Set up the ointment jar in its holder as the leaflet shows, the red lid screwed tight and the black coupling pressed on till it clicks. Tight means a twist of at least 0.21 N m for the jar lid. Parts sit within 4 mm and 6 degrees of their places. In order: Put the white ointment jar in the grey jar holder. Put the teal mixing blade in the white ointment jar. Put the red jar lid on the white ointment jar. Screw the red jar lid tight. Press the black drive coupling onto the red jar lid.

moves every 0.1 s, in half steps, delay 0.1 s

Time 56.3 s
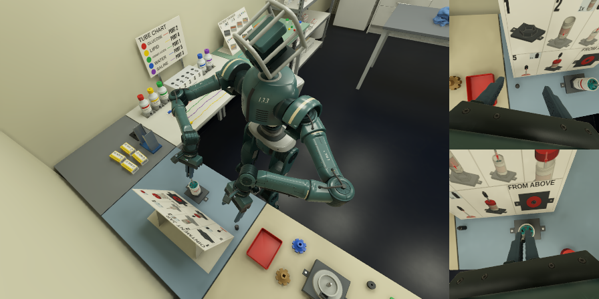C552 R437722381484594469413501549007e423672470 L485711331464590476445500584080e577671329

R500552500
R500546500
R500534502
R500526502
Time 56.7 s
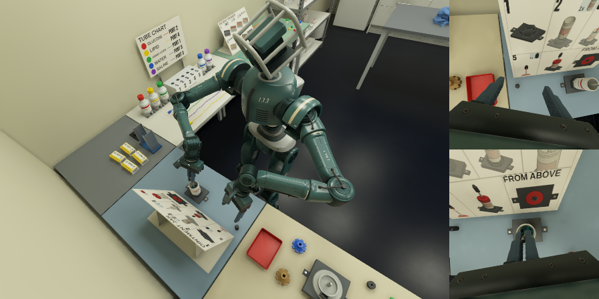C552 R437731381483594469413501549007e424677470 L485711331464590476445500584080e577671329

R500520500
R500512500
hold
hold
R500504500500500500514
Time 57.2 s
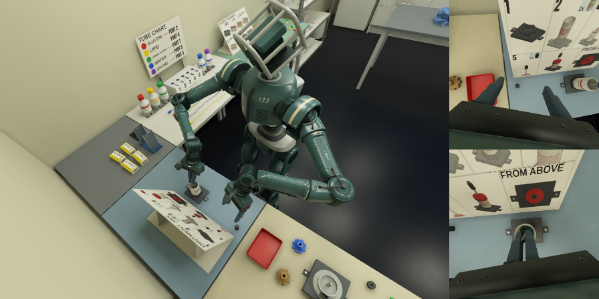C552 R437734381483594469413501549007e424679470 L485711331464590476445500584080e577671329

hold
hold
hold
hold
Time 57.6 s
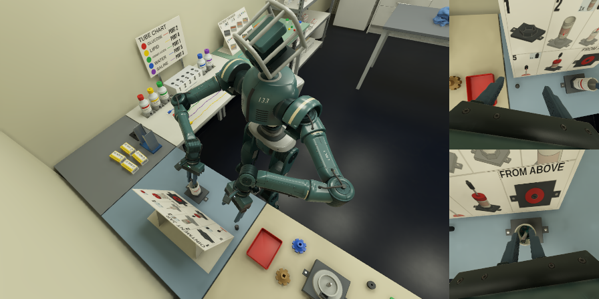C552 R437735381483594469413501549021e424679470 L485711331464590476445500584080e577671329

hold
R503482505500500500521
R508462515500498500500
R506444533504486499500
R505444552508470498540
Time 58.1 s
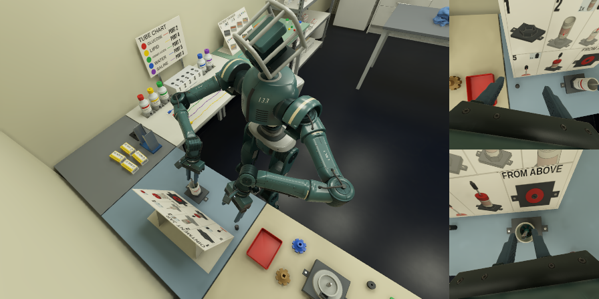C552 R438731382483594469413501549036e423677471 L485711331464590476445500584080e577671329

R496464569512452497540
R488494577516438496533
R482516579518430498500
R480526575518428500500
